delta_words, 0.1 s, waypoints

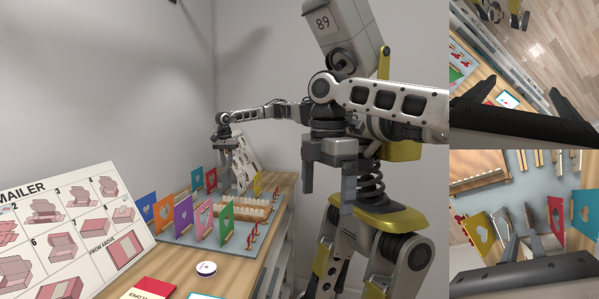R 5 284 1229, 6 100 1, -94 5 35, 24. L 192 189 508, 0 100 0, 27 0 -96, 110. Base. Camera 441, 0 17 98, 100 2 0

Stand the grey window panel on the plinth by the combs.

R left 1 down 14 away 13 ccw 3 L right 0 ccw 1 B500500500
